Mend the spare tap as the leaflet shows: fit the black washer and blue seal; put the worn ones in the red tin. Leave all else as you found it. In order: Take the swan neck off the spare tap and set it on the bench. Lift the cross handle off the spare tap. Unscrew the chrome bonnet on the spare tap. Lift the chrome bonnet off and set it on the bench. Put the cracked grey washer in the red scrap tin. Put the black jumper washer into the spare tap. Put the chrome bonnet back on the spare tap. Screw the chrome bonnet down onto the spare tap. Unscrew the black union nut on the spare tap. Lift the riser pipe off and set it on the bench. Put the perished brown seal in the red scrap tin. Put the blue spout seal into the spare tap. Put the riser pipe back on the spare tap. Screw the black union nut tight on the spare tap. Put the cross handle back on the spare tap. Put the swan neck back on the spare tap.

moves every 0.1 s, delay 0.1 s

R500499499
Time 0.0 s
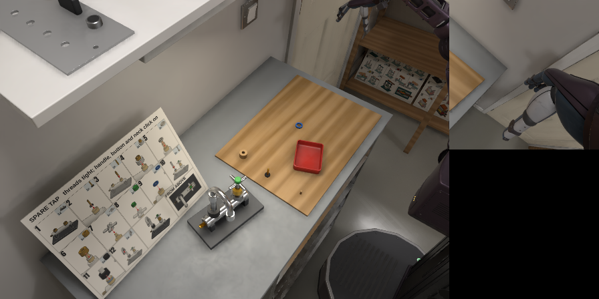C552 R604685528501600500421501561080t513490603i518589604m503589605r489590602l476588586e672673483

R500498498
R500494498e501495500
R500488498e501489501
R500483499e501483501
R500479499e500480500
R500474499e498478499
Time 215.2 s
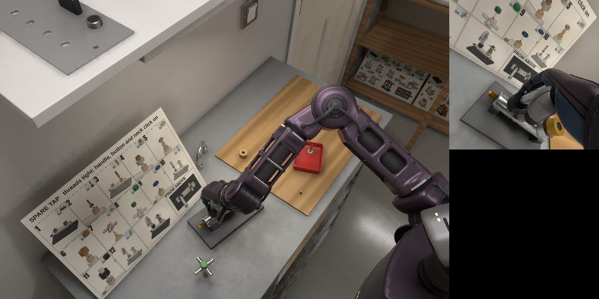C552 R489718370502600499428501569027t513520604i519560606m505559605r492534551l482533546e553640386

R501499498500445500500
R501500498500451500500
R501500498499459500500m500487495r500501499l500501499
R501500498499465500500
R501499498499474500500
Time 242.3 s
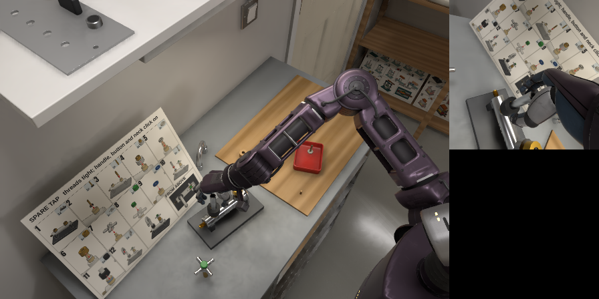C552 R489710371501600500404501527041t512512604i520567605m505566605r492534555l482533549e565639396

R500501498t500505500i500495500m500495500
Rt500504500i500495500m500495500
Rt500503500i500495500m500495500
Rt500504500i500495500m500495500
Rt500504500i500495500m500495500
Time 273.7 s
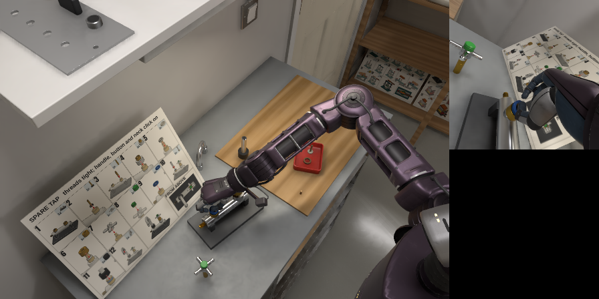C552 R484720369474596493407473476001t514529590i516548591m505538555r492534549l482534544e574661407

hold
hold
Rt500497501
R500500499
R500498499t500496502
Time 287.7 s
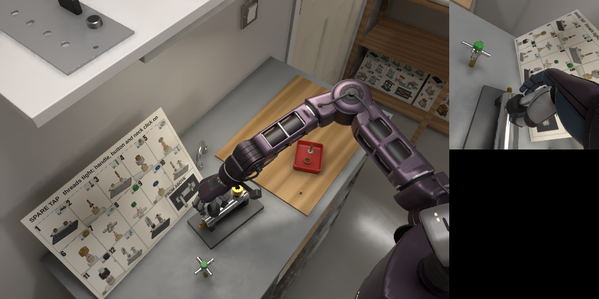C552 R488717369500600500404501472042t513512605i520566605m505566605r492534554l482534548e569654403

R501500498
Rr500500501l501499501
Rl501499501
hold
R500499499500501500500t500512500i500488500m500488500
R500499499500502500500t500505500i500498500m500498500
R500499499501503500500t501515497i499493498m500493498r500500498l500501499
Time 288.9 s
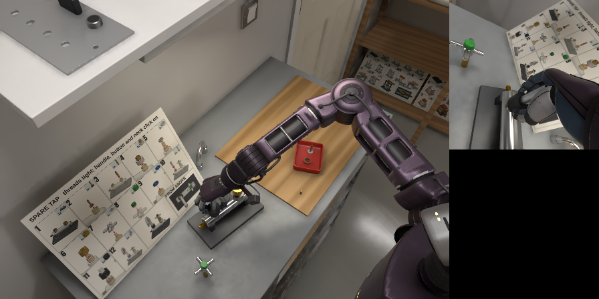C552 R488717370502600500400502493027t513520604i521560605m504560604r492533553l482533548e568652402

R499498499500554501500r500500498l500500498
R499499498500556500500m500487496r500500498e465484469
R499499498501556499500e460468454
R500499498501556499500r500500498l500501498e461464443
R500499499501557500500e466478446
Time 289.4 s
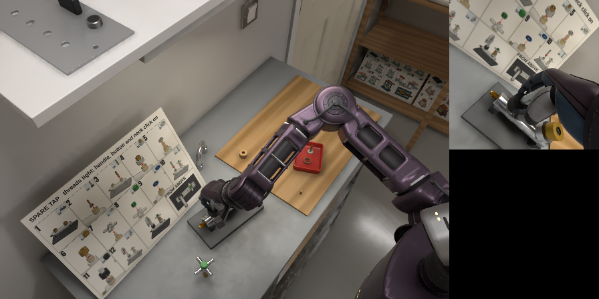C552 R489717370501600499436501577026t512520604i521559605m505559605r492533550l482533545e554645389

R500499500501558500500e470493451
R501499500500555500500r499501499l500501499e473496450
R500499499500536500500e483496463
R500498499500514500500
hold
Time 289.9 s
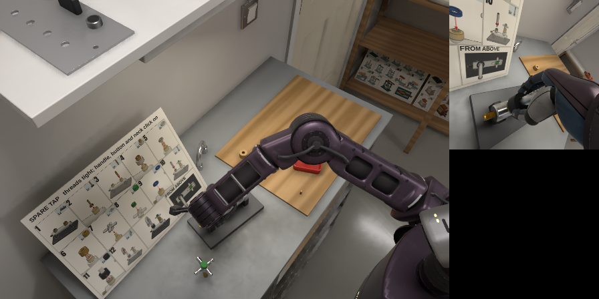C552 R489717370500600500522500598026t511520604i521559605m505559605r491534548l482535543e539639364

Rt505528490r500501499
Rt504523492i498489497m500489496
R501499499500499500500t502509498i499496499m500496499r500501500
R501499499500495500500t500499500i500501500m500501500r500499501
R501500499500477500500t500497500i500503500m500503500e510499520
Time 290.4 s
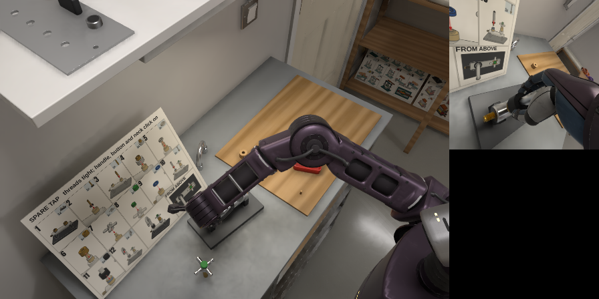C552 R489717370500600499523500597028t512519604i521560605m505560605r491535547l482535543e539639363

R501499499500457500500t499496500i500505500m500505500e521500539
R500499500499446500500t500492500i500508500m500507500r500500503l500499501
R501500499499443500500t500495500i499504500m500504500r500500503l500498505e530496540
R501500497500443500500t501498500r500499503e533511548
R501500498500443500500r500500504l500500502
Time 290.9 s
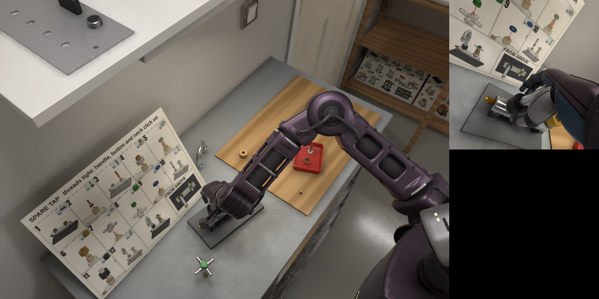C552 R489717370501600500443501582043t512512604i520567605m505567605r492534551l482533546e549637380

R500500500500443500500l501500501
R501500499499444500500r500501503l501499502
R501500498499452500500r500500502l501499502
R500500499499460500500
R499500499500465500500l500500501e508507508
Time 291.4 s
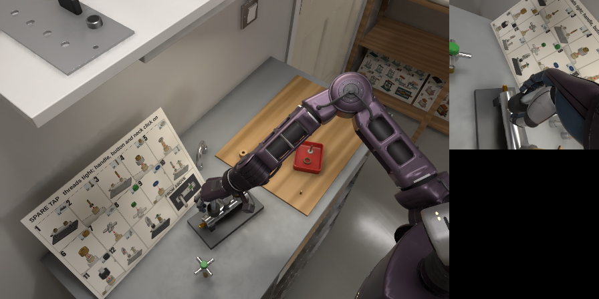C552 R488717370502600501400502501042t512512604i520567605m505567605r492534555l482532549e564642397

R499499500500475501500
R500499500499487501500l500501501
hold
R500500498
hold
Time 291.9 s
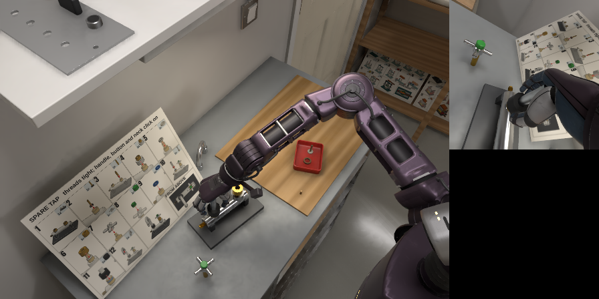C552 R488717370500600500404500471042t512512604i520567605m505567605r492533555l482533550e567646400

hold
R500500499501502500500t500506500i500495500m500494500
R500500499501503500500t500512500i500489500m500488500
R500500498500504500500t500509500i500491500m500491500
R501499498500506500500t501506499i500498500m500498499r500500499l500500499
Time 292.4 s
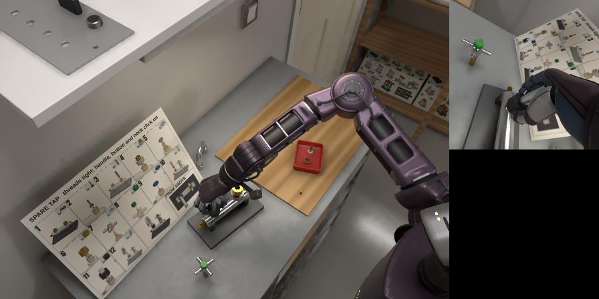C552 R488717370500600501404501474030t512517605i520560605m505559606r492533555l482533550e567645399

R501500498500516499500t502517495i499495498m500495497r500500498l500500498e499499499
R501500498500527499500t504527490i498489497m500489495r500500497e498509502
R500499498500534500500t504527490i498487496m500488495l501500498
R499499498501541501500t505527490i499484496m500485495r500500498l501501498
R499499498501549501500r500500498
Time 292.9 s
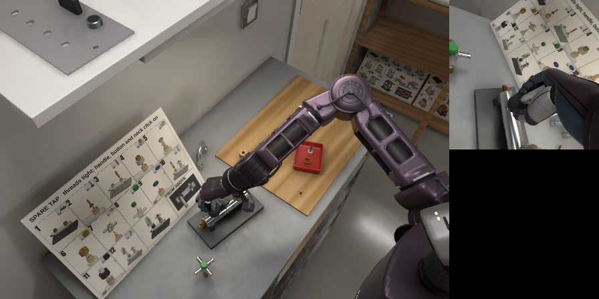C552 R489717370501600500403501524027t511520604i520560605m505560605r492533552l482533547e564646398

R499499498500554500500r500500498l500500498e469495474
R499500498500556500500t505528490r500500498l500500498e465492466
R500500498501557500500e463484455
R500500498501557499500i497486496r500500498l500500498e464483448
R499500499501557499500e468492450
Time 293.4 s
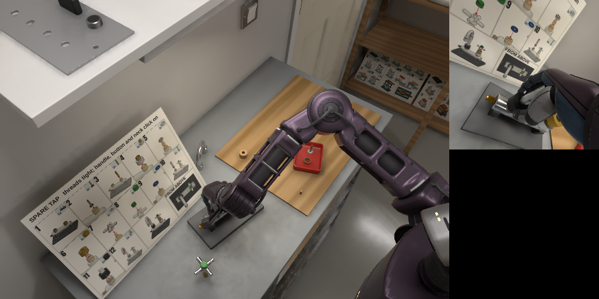C552 R489717370500600499459501591026t511520604i521559605m506559605r492533550l482534545e551642384

R500500499501557499500e471496447
R500499499501540500500t507529489r500501499l500501499e480497459
R499499499500518500500
hold
hold
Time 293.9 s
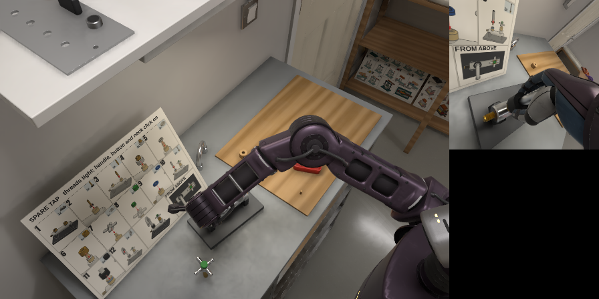C552 R490717370500600499525501597027t512520604i520559605m505559605r492534548l482535543e539639364

R500500499500498500500t505526491i498487497m499488496r500501499
R500500499500493500500t502512497i499494499m500495498
R500500500500475500500t500499500i500501500m500501500r500499500e511499522
R500500500500456500500t499497500i500502500m501503500r500499501e520500539
R500500500500445500500t499496500i500504500m500504500
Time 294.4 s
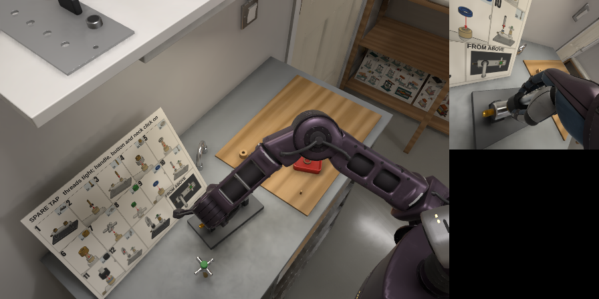C552 R489717370501600500490500600031t512517604i520561605m505561605r492534548l482535543e544639372

R500500499500443500500t500492500i500507500m500507500r500500503l500499502e529497539
R501499498500444500500i500504500m500505500l500499504e534512548
R501499499499444500500t500497500m500502500r500500505
R501500501499444500500t500501500
R500500500500445500500r500500503l500500501
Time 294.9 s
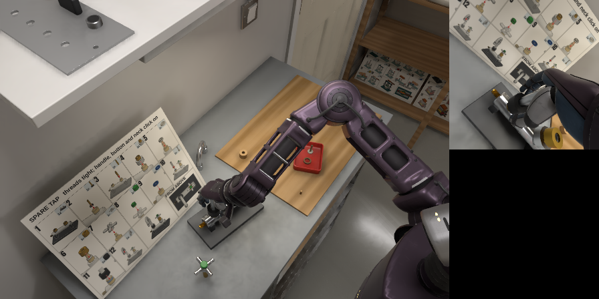C552 R488717370501600500415501552043t512510604i520567605m505567605r492534552l482534547e557641390

R500500498500453500500r500500502l501499503
R500500499500461500500
R499499499500466500500e509506508
R499499500499476501500l500500501
R500499499499488501500r500500501
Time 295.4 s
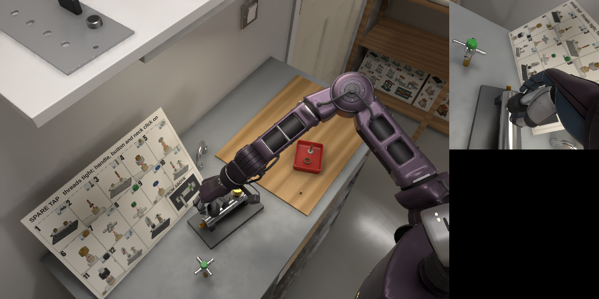C552 R488717370501600501402501478042t512512604i520567605m505566605r492534555l482533550e566643398

R500499499
hold
Rt500501500i500499500m500499500
R500500499500501500500t500512500i500488500m500488500
R500500499500503500500t500504500i500498500m500499500
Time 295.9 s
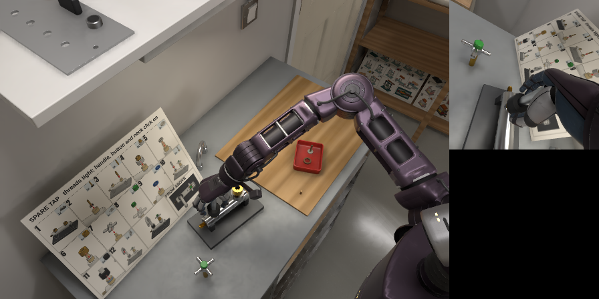C552 R488717370500600500404500473040t512513604i520566605m505565605r492534556l482533550e567645400

R501500498500504500500t501513498i499494499m500494498r499500498l500500498
R500500498501504500500t502522493i499492497m500492496
R500500498501512499500t503528490i499487496m500487495r500500497l501500498e498497498
R500499498500524499500i499488497l501500498e498506501
R500499498500533500500t504527491i498486497m499486496r500500498e496510501
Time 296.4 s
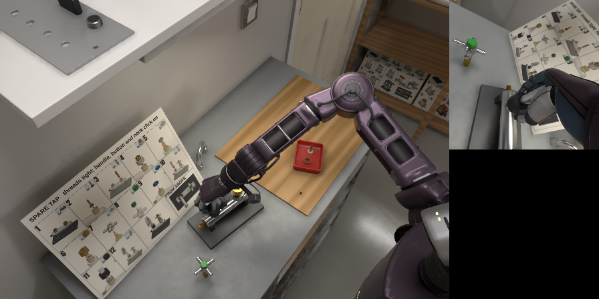C552 R488717370502600501401502488027t511520604i520560605m505560604r492534553l482533548e566644399

R499499498500540501500r500500498l500500498
R499499498501549501500t505527490r500500498l500500498
R499499498501554500500r500500498e470495476
R499500499500555500500r500500498l500501498e466492468
R500500499500556500500e464484457
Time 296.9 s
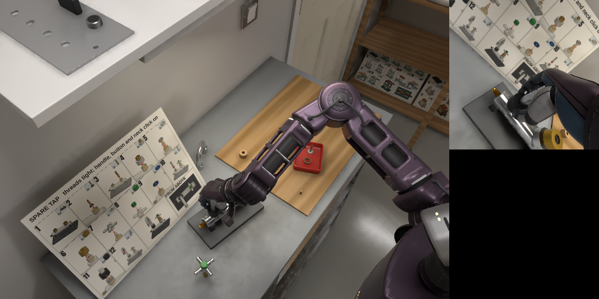C552 R489717370501600499424501565027t512520604i520559605m504559605r492533550l482533545e558646394

R500499499501556499500e464481448
R499499499501557499500r500501499l500501499e467490450
R500499500501556499500e471495449
R500499500501544500500e478496455
R499499499501522500500r500501499l500501499
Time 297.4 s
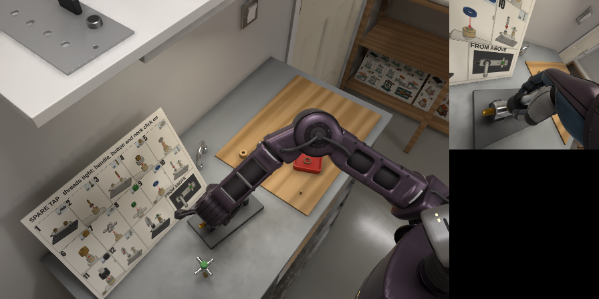C552 R489717370501600499514501599026t512520604i520559605m504559605r492534548l482535543e542640370

R500499500500506500500
R500499500
hold
Rt502515496i499493498m501494498
R500499500500498500500t500499500i500499500m500499500
R500500500500485500500t500498500i500502500m500502500e507498513
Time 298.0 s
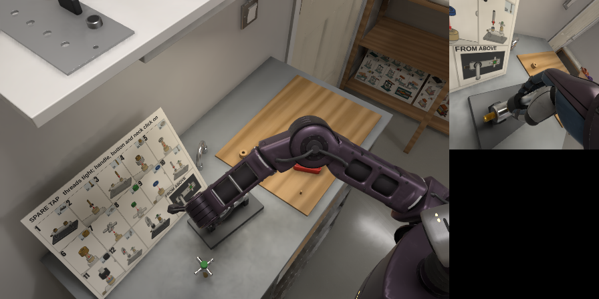C552 R489717370500600500524500597027t511520604i520559605m504559605r492535548l482535543e539639363

R500500499499464500500t500497500i500504500m500504500e517499533
R500500499499449500500t501493500i500508500m500508500r500500502l500499502e524496540
R501499500500443500500t501493500i500506500m501507500
R502499498500443500500t501496500i500502500m501503500r500499505l500498505e532505545
R501500498500443500500t501500500r500499503l500499503e536517550
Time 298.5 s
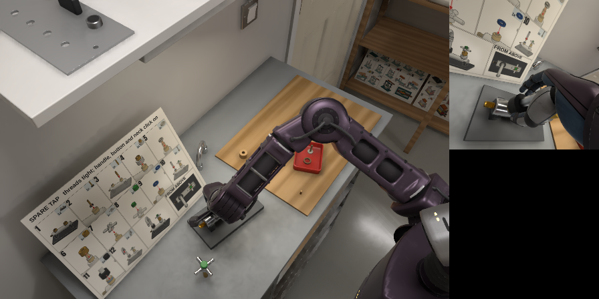C552 R489717371501600500460500592042t512512604i520567605m504567605r492535549l482535544e548637378

R500500500499443500500l500500503
R501500500499443500500m500499500r500500503l501499503
R501500499500448500500t500501500
R501500498500457500500l500500501
R500500499500464500500r499500501
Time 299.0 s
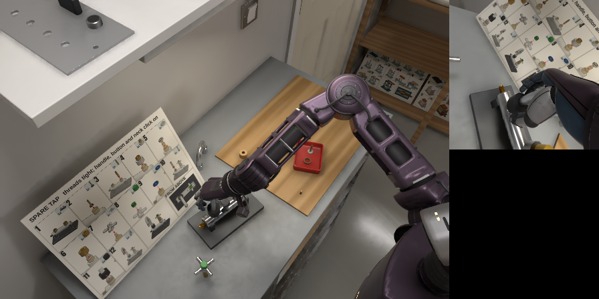C552 R488717370501600501401501514042t513512604i520566605m505567605r492534554l482533550e564642396

R499499499499469501500
R500499499499481501500r500500501l500500501
hold
R500500499
hold
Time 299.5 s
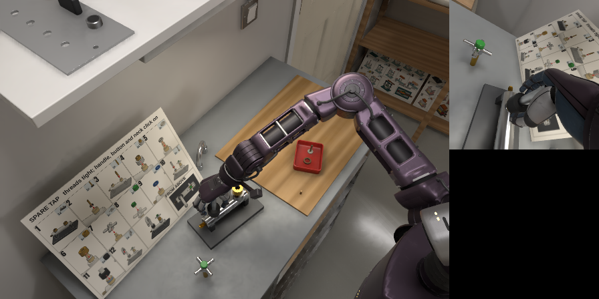C552 R488717370500600500404500471041t513512604i520566605m505566605r492534556l482533550e567645400

hold
R501500498500502500500t500507500i500493500m500493500
R501499498500503500500t500503500i500499500m500498500
R500499498501504500500t501513498i499494499m500494498r500500498l501500498
R499499499501506500500t500504500i500495500m500495500r499500500l501500500e498497498
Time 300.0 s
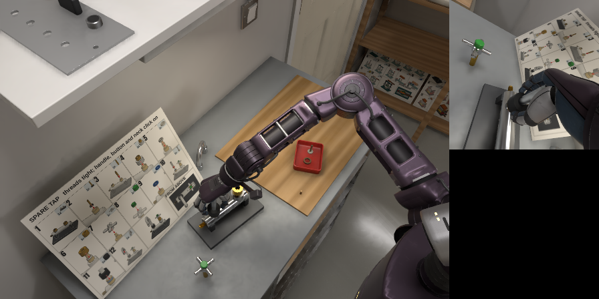C552 R488717370500600500404501473033t513516604i520562605m505562605r492534556l482533550e567645399

R500500498500516499500t500498500i500496500e499501500
R500500498500528499500t500504500i500499500m501500500r500500501e498509502
R500500499500535500500t502517496i499494498m500495497r500500498l500500498
R500499500500542501500t503528491i499489497m500489495
R499499499501550501500t504529490i499488497m499488496r500500497
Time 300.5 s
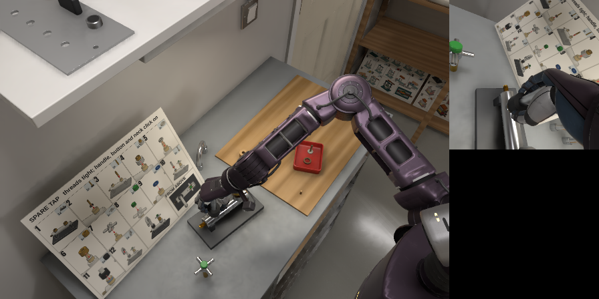C552 R488717370502600500400502510029t512518604i520560605m505560605r491534555l482533550e565646399

R499499498501555500500t504529490i498486497m499486496r500500498l501500498e468494473
R499499498500556500500r500500498e465490465
R499499499500557500500i498486496m500487495r500500498l501500498e464482454
R500499499501557500500t504529489r500500498l500500498e466483449
R500499500501557500500e469492450
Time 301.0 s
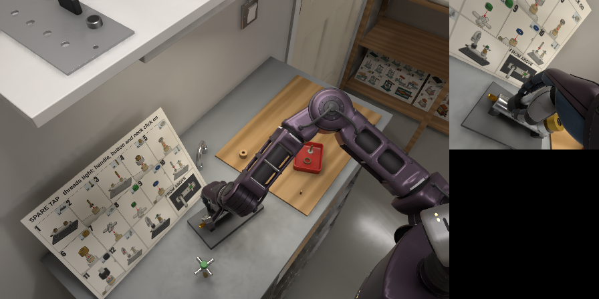C552 R489717370501600499452501588027t513519604i520559605m505559605r492534551l483533547e550642384

R500499500501555499500i498487496r500500498l500500498e473496449
R500499499500538500500e482497462
hold
R501499500500503500500m499486495r500501499l500501499
Rt504523493i498490498m499489497r500501499
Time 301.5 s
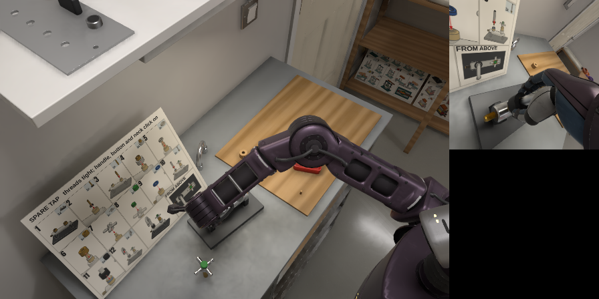C552 R489717370500600499524501597027t512520604i520559605m505560605r492533549l482533544e539639364

Rt504522494r500501499
Rt503520494i499491498m500491497
R501499500500499500500t501509498i500496499m500496499
R501500500500496500500t499500500i501500500m500501500
R501500500500479500500t499498500i500503500m500503500e509499519
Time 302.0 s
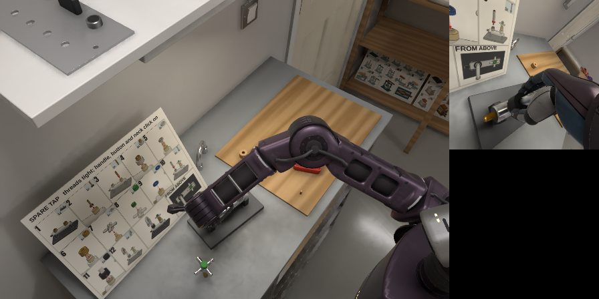C552 R489717370501600500524500597028t513519604i520560605m505560605r492535548l482534543e539639364

R500500499500458500500t500496500i500505500m500505500e519499537
R500500500499446500500t500493500i500508500m500507500r500500502l500500501
R501499499499444500500i500504500m501504500r500499503l500499504e530495539
R501499497500443500500t500497500e534509547
R501499498500443501500t500501500r500500505e536517548
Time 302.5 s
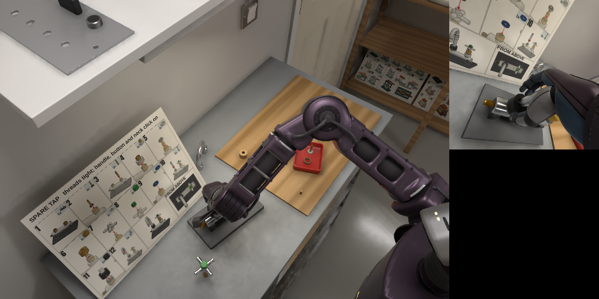C552 R489717371502600500454501589042t513512605i520567605m505567605r492534550l482534545e549638379

R501500500499444501500t500501500r500500504
R501500499499444500500l500500501
R501500498500451499500r500500502l500500501
R500500499500461500500l500500501
R499500499499466500500l501500502
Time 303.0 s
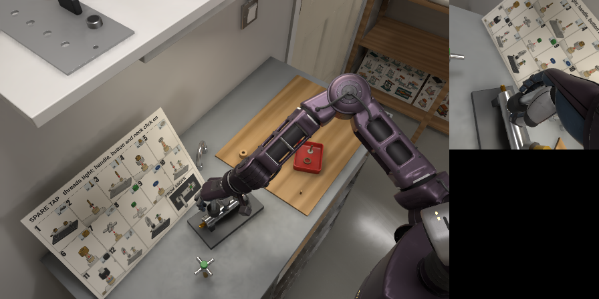C552 R488717370502600501400502510042t513512605i520567605m505567605r492534555l482533548e564643397

R499499499499472501500
R500499500500485501500
R500500500500495500500
R500500498500499500500
hold
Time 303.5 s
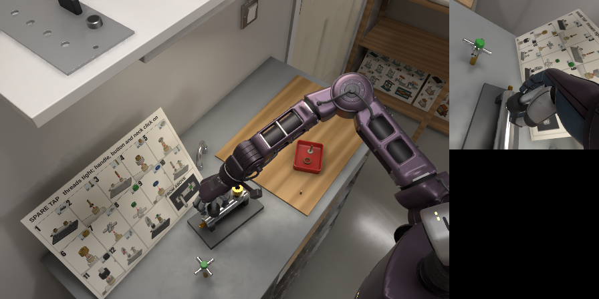C552 R488717370501600501404501471042t513512605i520567605m505567605r492534556l482533550e567645400

hold
R500499499500502500500t500510500i500490500m500490500
R500499499500503500500t500512500i500488500m500488500
R500500498500504500500t500504499i500498499m500498499
R500500498501506500500t501512497i499496499m500497498r500500498l500500499
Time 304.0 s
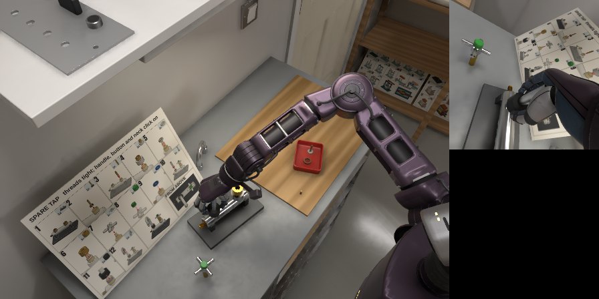C552 R488717370501600500404501473030t513517605i520560606m505560606r492534556l482533550e567645399

R501500498501516499500t502524492i498491497m499491496l500500498e499499499
R500500498500527499500t503529490i498487497m499487496r500500497e499510503
R499499499500533501500t503524492i499488497m499488496l500500498
R499499499500541501500t504527491i499485496m500486495r500500498l500500498
R499499499500549500500t503523493i499488497m500488496r500500498
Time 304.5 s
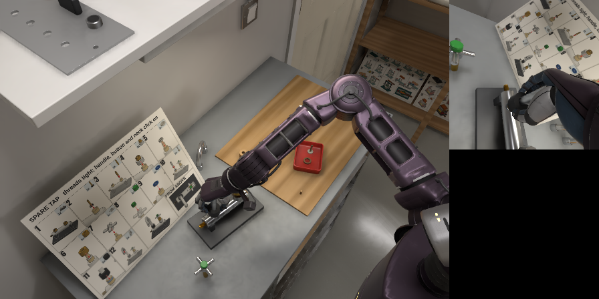C552 R488718370501600500400501508027t512520604i520560605m505560605r492534553l482533548e565646399

R499499499500555500500t503522494i498489498m500489497r500500498l501501498e469494474
R499500499501556500500t503525492i498488497m500488496r500500498e465491466
R500500498501556500500t504529489i498487496m500487495r500500498l500500498e463484455
R500500498501556500500r500500498l500500498e465483449
R500499499501557500500e469491450
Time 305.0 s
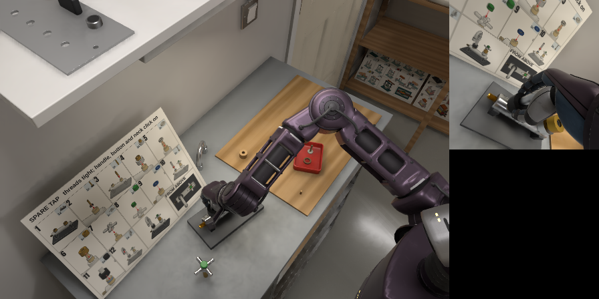C552 R489718370501600499450501587027t512519604i520558605m506559605r492534550l483534545e550642384

R501499499500556499500r499501499e472495448
R500499499500540500500e481496459
R500498498500518501500
hold
Rt505527490m499486495r500501499l500501499
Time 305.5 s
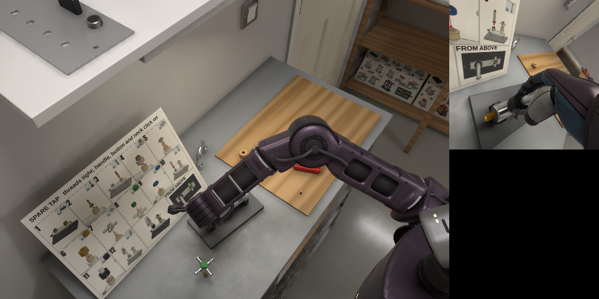C552 R489717370500600500525500597027t512520604i520559605m506560605r491534548l482534543e539639364

Rt504519495i498491498m499490497
Rr500501499
Rr500501499
hold
hold
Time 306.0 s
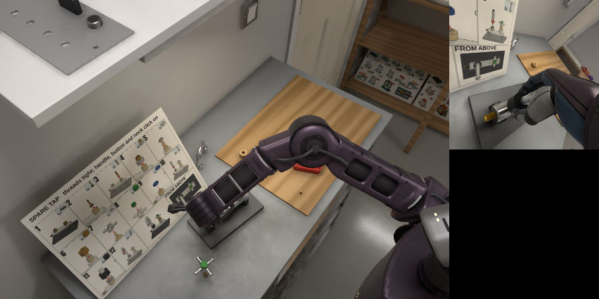C552 R490717370500600499525501597028t513519604i520560605m505560605r491535547l482535543e539639363

R500498499500499500500t501513497i499493499m500494498
R500499499500494500500t500503500i500498500m500498500
R501499499500478500500t500499500i500501500m500501500e509498518
R501499499500462499500t500497500i500504500m500504500e517502536
R500499499500455500500t500493500i500506500m500507500r500499501l500500501
